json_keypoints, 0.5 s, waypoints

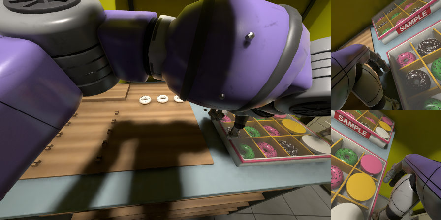R 429 -484 61, 0 0 -100, 100 -9 0, 60, tips 16 10 125, 21 84 126, 4 85 125, -13 85 122. L 435 -193 63, 0 0 -100, -100 -9 0, 60, tips 15 -10 124, 24 -84 125, 6 -85 125, -10 -40 66. Base. Camera 223 -6 316, 76 -5 -65, -7 -100 0
{"right": {"points": [429.1, -483.8, 181.3, 389.1, -480.1, 61.4, 468.5, -487.3, 61.2], "thumb": [15.6, 9.6, 124.6], "index": [21.3, 84.1, 125.7], "middle": [4.2, 84.6, 125.0], "ring": [-12.6, 84.9, 121.7]}, "left": {"points": [435.4, -193.0, 182.6, 395.3, -197.0, 62.7, 474.9, -189.7, 62.4], "thumb": [15.1, -9.6, 124.5], "index": [23.8, -84.4, 125.3], "middle": [5.7, -84.8, 125.3], "ring": [-9.8, -40.3, 65.8]}, "base": [0.0, 0.0, 0.000]}

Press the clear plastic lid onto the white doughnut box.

{"right": {"points": [429.3, -487.3, 175.0, 388.5, -483.2, 55.3, 468.3, -490.9, 54.7], "thumb": [15.2, 9.9, 124.3], "index": [21.4, 84.0, 125.7], "middle": [4.0, 85.0, 125.3], "ring": [-12.6, 85.5, 121.7]}, "left": {"points": [435.7, -191.7, 176.2, 395.5, -195.5, 56.4, 475.0, -188.2, 56.1], "thumb": [15.2, -9.3, 124.5], "index": [23.8, -84.3, 125.3], "middle": [5.8, -84.8, 125.3], "ring": [-9.8, -39.7, 66.3]}}
